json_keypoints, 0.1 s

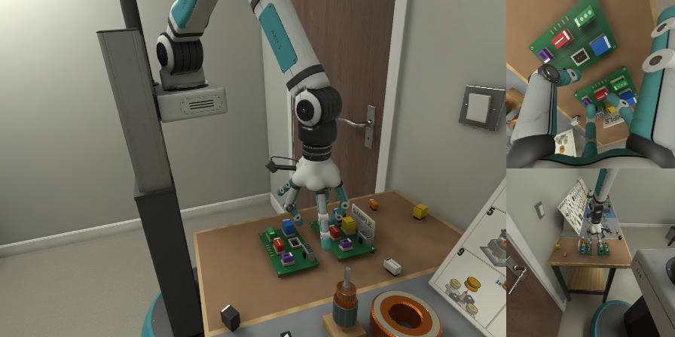R 246 -490 85, -1 2 -100, 100 -2 -1, 57, tips 0 -37 147, 112 -36 130, 21 29 146, -21 30 146, -106 -35 135. Base. Camera -44 -975 458, 27 87 -40, 94 -33 -8
{"arm": {"points": [246.5, -492.2, 205.1, 207.1, -489.0, 85.4, 284.3, -490.8, 84.8], "thumb": [0.0, -37.2, 146.6], "index": [112.2, -36.1, 129.8], "middle": [21.4, 29.3, 146.4], "ring": [-21.1, 29.6, 146.1], "little": [-106.3, -34.8, 135.1]}, "base": [0.0, 0.0, 0.000]}

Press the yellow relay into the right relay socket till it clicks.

{"arm": {"points": [306.8, -497.0, 205.0, 263.5, -496.0, 85.0, 350.0, -494.1, 85.0], "thumb": [0.0, -41.2, 146.7], "index": [113.2, -37.1, 128.8], "middle": [24.2, 33.4, 146.5], "ring": [-23.9, 33.6, 146.2], "little": [-113.2, -36.9, 128.8]}, "base": [-0.2, -0.2, 0.000]}
